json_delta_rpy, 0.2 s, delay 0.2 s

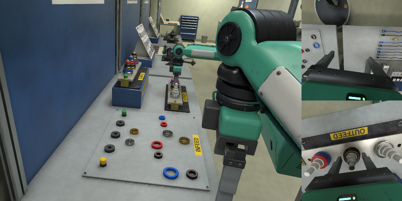R 514 -624 80, -1 0 -100, -16 99 0, 65. L 320 387 293, 0 -1 -100, 0 100 -1, 110. Camera 380 703 537, 19 -90 -40, -97 -24 7

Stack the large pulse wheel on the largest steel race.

{"right": {"position": {"x": -1.0, "y": 11.5, "z": 32.8}}}
